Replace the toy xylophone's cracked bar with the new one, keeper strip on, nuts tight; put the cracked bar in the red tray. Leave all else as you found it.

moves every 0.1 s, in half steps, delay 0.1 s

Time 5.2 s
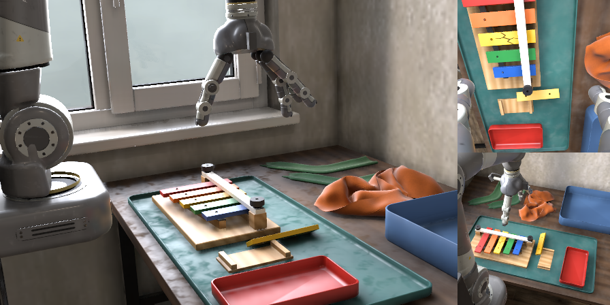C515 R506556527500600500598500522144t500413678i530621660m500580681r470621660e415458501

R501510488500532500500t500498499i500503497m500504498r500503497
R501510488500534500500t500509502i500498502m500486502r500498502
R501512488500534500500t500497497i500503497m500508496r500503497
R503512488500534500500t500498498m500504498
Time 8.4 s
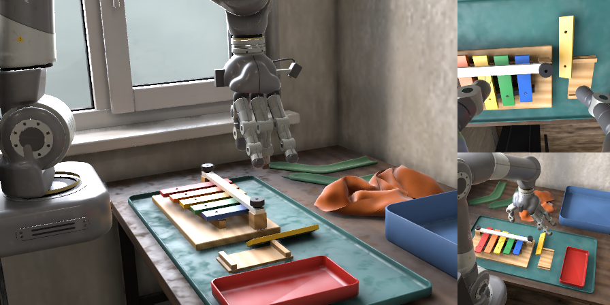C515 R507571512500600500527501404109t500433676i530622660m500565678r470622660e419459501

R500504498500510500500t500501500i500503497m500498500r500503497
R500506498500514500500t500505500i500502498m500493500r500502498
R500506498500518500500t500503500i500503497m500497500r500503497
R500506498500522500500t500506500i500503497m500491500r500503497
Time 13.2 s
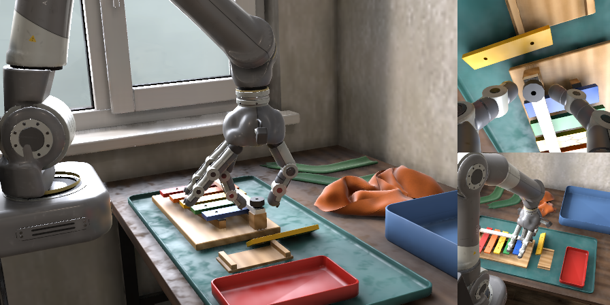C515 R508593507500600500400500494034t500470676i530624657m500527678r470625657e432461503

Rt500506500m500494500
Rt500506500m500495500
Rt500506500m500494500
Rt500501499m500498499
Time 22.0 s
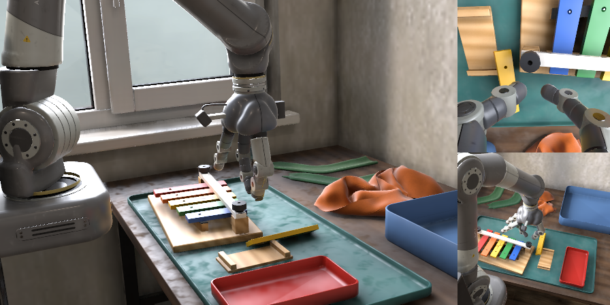C515 R507587506500600500487500599018t500478676i530625656m500520678r470624657e427460500

R496500496500594500500t500498500
R494500498500596500500t500498500m500502500
R494500498500596500500
R494500498500596500500t500498500m500502500
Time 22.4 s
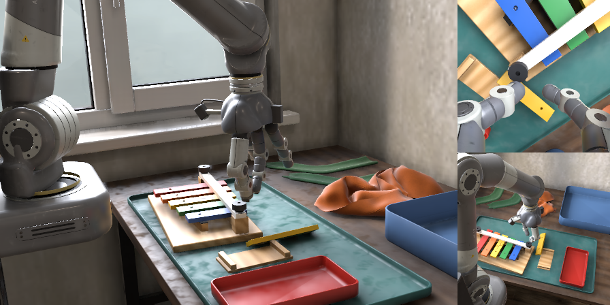C515 R506587505500600500557500582022t500476676i530624658m500522678r470624657e426459501

R494500496500596500500m500502500
R494500498500596500500t500497500m500503500
R494500498500596500500t500498500m500502500
R496500498500596500500t500497500m500502500
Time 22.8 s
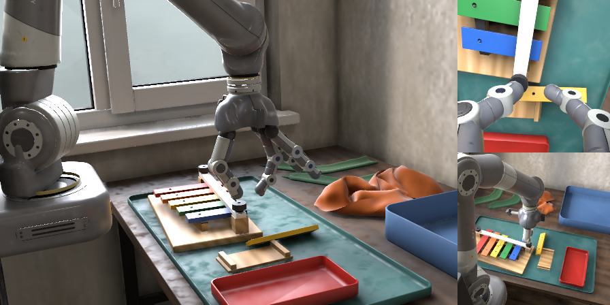C515 R504587504500600500598500521027t500474676i530624658m500524678r470624657e425459501

R496500498500594500500t500498500
R496500498500596500500t500498500m500502500
R494500498500596500500
R494500498500596498500t500498500m500502500
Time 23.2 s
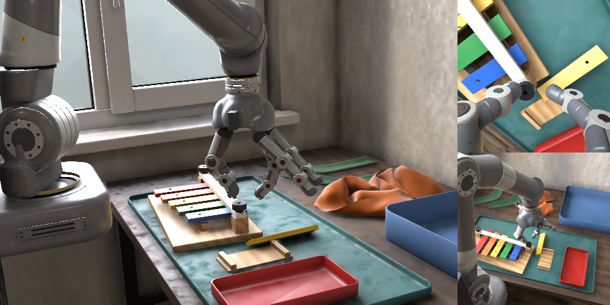C515 R503587503499600500587501450031t500472676i530624658m500526678r470624657e424459501

R496500498500596498500m500502500
R496500498500594500500t500498500m500502500
R496500498500596500500t500498500
R494500498500596500500t500497500m500502500
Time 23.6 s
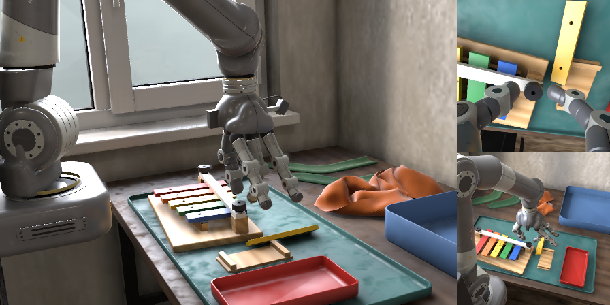C515 R502587503500600500530500405035t500470676i530624658m500528678r470624657e423459501

R494500498500596500500t500498500
R496500498500596500500t500498500m500503500
R496500498500596500500m500502500
R494500498500594500500t500498500m500502500
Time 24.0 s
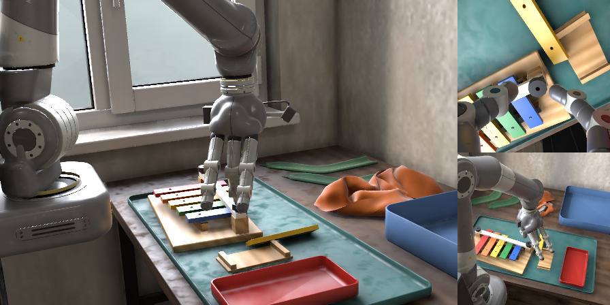C515 R501587503500600500458500409040t500468676i530624658m500531678r470624657e422459501

R496500498500588500500
R496500500500582500500t500498500m500502500
R496500500500574500500
R496500498500566500500t500498500
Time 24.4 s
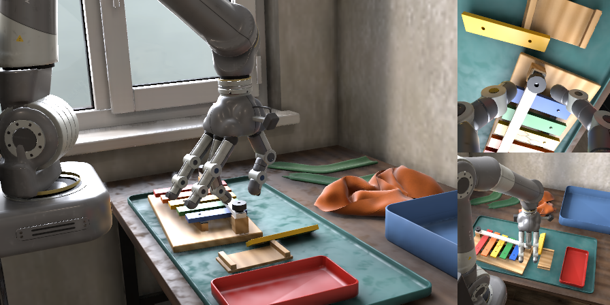C515 R500587503500600500412500453043t500466676i530624658m500532678r470624657e421459501

R496500498500556500500
R498500498500548500500
R498500498500538500500
R498502500500528500500m500501500
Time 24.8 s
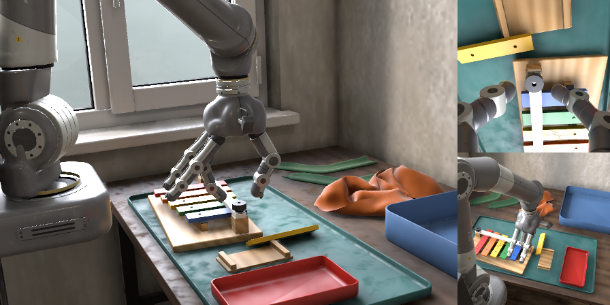C515 R500587502500600500401500486045t500465676i530624658m500533678r470624657e421459501

R498502500500518500500
R498500500500512500500
hold
R500500500
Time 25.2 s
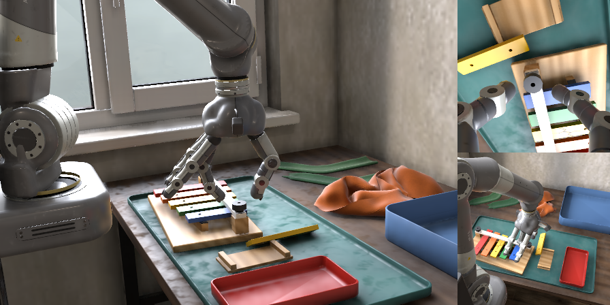C515 R499587502500600500400500500046t500465676i530624658m500534678r470624657e420459501

hold
hold
R500506500t500501500i500501499m500498500
R500512500m500499500
R500514500t500505499i500500499m500492498r500498501
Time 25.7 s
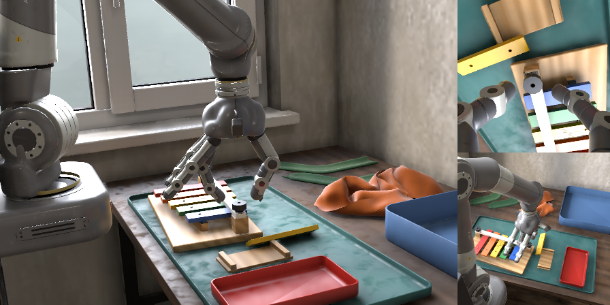C515 R499588502500600500400500499045t500465676i530623658m500533678r470624657e421459501

R500514498t500503500i500501499m500497500r500501500
R500514498t500506499i500501499m500492498r500499501
R500512500t500501500i500504497m500501501r500502499
Ri500505496
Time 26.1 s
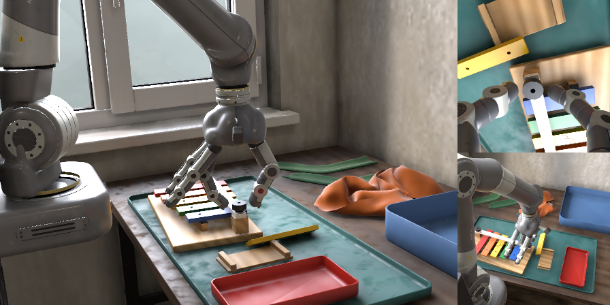C515 R499591502500600500400500499034t500469676i530622660m500527677r470624657e424459501

R500502500i500503497
Rt500504500m500496500
Rm500495500
Rt500504500m500495500
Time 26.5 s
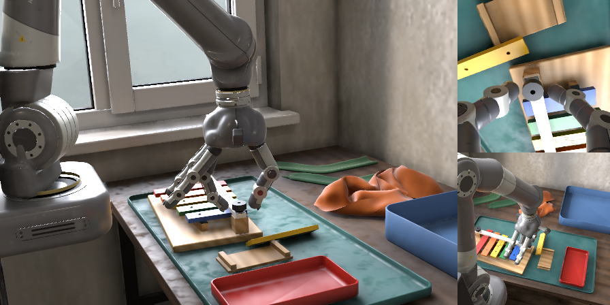C515 R499592502500600500400500499032t500471676i530622660m500526678r470625657e424459501

Rt500504500m500495500
Rt500504500m500495500
Rt500504500m500495500
Rt500501500m500499500
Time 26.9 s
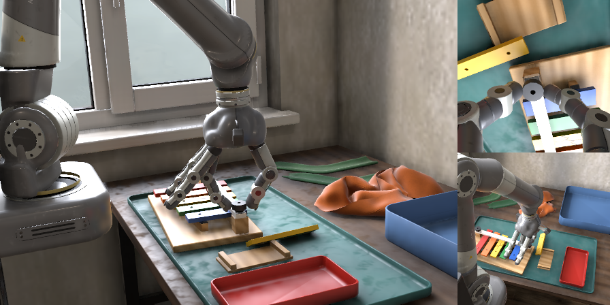C515 R499592502500600500400500499024t500474676i530621660m500522679r470625657e424459501

Rt500507498i500502499m500489496r500498502
Rt500514495i500498502m500478491r500494505
Rt500519493i500494505m500471487r500491508
Rt500518493i500492506r500492507
Rt500519492i500492506m500472487r500492506
